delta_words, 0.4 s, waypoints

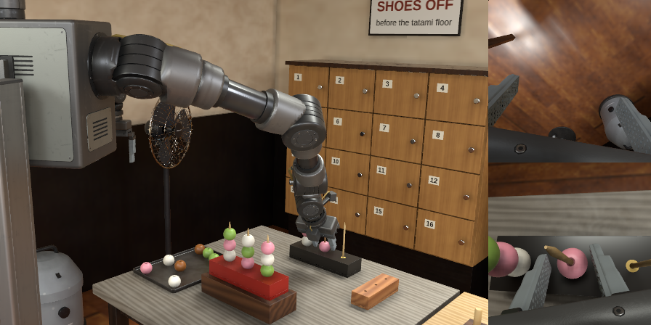R 243 595 1513, 31 80 51, 85 0 -52, 45. L -410 381 1693, 0 100 0, -99 0 15, 110. Camera 658, 0 23 97, 100 -1 0

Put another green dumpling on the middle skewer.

R left 33 up 30 near 32 ccw 3 close 3 L right 0 tipaway 0
